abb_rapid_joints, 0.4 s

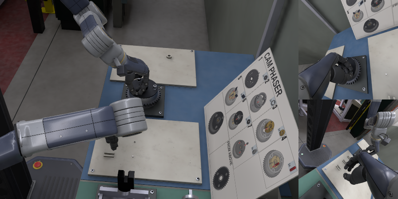R joints 67 68 -91 90 105 -87 -89, 388 -238 114, 1 0 -100, -34 94 0, 10, tips 15 35 125, 23 59 125, 6 60 125, -10 40 66, -21 39 60. L joints 8 34 -73 97 -5 -108 91, 429 20 70, 1 0 -100, -86 -50 -1, 3, tips 15 -37 125, 24 -55 125, 6 -55 124, -10 -40 66, -22 -39 60. Torso joints 705. Base. Camera 487 -793 802, -1 73 -69, 100 6 4
T_ROB_R: MoveAbsJ [67.4,67.6,-91.5,90.0,104.6,-86.6,-88.5], vmax, fine, tool0;
T_ROB_R: g_MoveTo 9.9;
T_ROB_R: Set_thumb [14.8,34.6,124.7];
T_ROB_R: Set_index [23.4,59.3,125.4];
T_ROB_R: Set_middle [6.3,59.8,125.5];
T_ROB_R: Set_ring [-9.6,40.1,65.8];
T_ROB_R: Set_little [-21.0,38.8,59.8];
T_ROB_L: MoveAbsJ [8.2,34.4,-73.4,96.6,-4.9,-108.4,90.5], vmax, fine, tool0;
T_ROB_L: g_MoveTo 3.1;
T_ROB_L: Set_thumb [14.8,-36.8,124.5];
T_ROB_L: Set_index [23.9,-55.1,125.1];
T_ROB_L: Set_middle [6.1,-54.7,124.4];
T_ROB_L: Set_ring [-9.8,-39.9,65.6];
T_ROB_L: Set_little [-21.6,-38.6,59.7];
Set_torso [704.9];
Set_base [0.0,0.0,0.0];

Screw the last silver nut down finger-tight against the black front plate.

T_ROB_R: MoveAbsJ [67.3,67.6,-91.4,89.6,104.7,-86.7,-88.8], vmax, fine, tool0;
T_ROB_R: g_MoveTo 10.5;
T_ROB_R: Set_thumb [15.0,35.3,124.7];
T_ROB_R: Set_middle [6.4,59.7,125.5];
T_ROB_R: Set_ring [-9.6,40.2,65.3];
T_ROB_R: Set_little [-20.8,38.7,59.9];
T_ROB_L: MoveAbsJ [38.5,39.4,-94.3,107.6,12.8,-74.8,47.4], vmax, fine, tool0;
T_ROB_L: g_MoveTo 0.0;
T_ROB_L: Set_thumb [17.7,-60.9,114.6];
T_ROB_L: Set_index [21.8,-45.3,120.9];
T_ROB_L: Set_middle [5.1,-45.8,120.7];
T_ROB_L: Set_ring [-9.7,-40.3,60.6];
T_ROB_L: Set_little [-20.4,-39.8,56.4];
Set_base [0.0,-0.1,0.0];
